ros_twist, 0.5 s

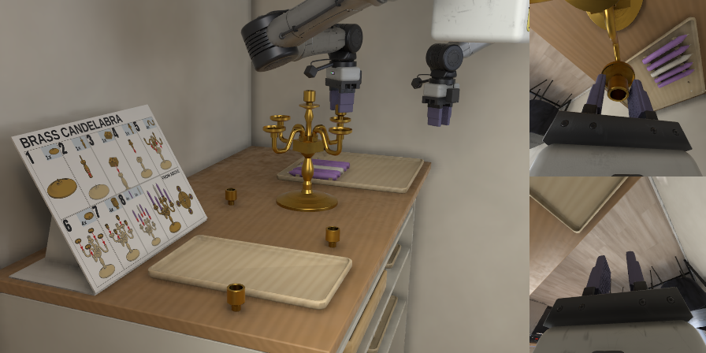R 314 -290 1049, 0 0 -100, -8 -100 0, 28. L 441 -24 1100, 0 0 -100, 92 -38 0, 37. Base. Camera -547 1145 1321, 71 -65 -26, -67 -74 1

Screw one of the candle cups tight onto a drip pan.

right_twist: {linear: {x: 0.000, y: 0.000, z: 0.000}, angular: {x: 0.00, y: 0.00, z: 0.00}}
right_gripper: {position: 0.028}
left_twist: {linear: {x: 0.000, y: 0.000, z: 0.000}, angular: {x: 0.00, y: 0.00, z: -0.16}}
left_gripper: {position: 0.024}
cmd_vel: {linear: {x: 0.000, y: 0.000}, angular: {z: 0.000}}
